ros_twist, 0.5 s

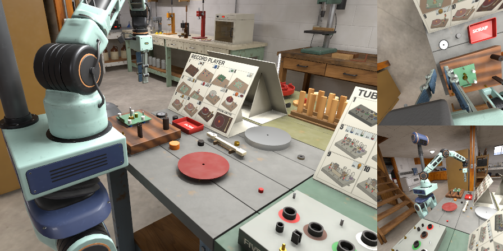R 443 443 187, 0 1 -100, 0 -100 -1, 26. Base. Camera -134 -642 487, 56 73 -40, 79 -61 0

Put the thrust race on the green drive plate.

twist: {linear: {x: 0.081, y: -0.220, z: -0.011}, angular: {x: 0.00, y: 0.01, z: 0.00}}
gripper: {position: 0.029}
cmd_vel: {linear: {x: 0.000, y: 0.000}, angular: {z: 0.000}}
